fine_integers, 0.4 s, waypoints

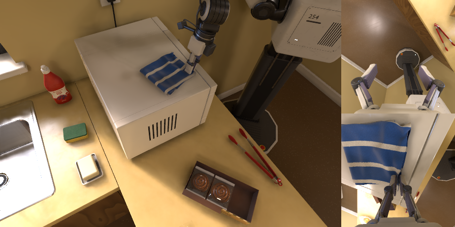R 472 -478 300, 12 -18 -98, -87 45 -19, 7. L 564 247 400, 0 0 -100, 0 -100 0, 96. Camera 1034 -419 844, -54 -12 -84, -27 96 4
47217,-47792,30010,-16129,26609,-3413,724,56351,24681,40045,-31405,1,33,9600

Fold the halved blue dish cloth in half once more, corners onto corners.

47276,-47793,29996,-16133,26614,-3393,229,56366,24709,40035,-31416,1,16,9600
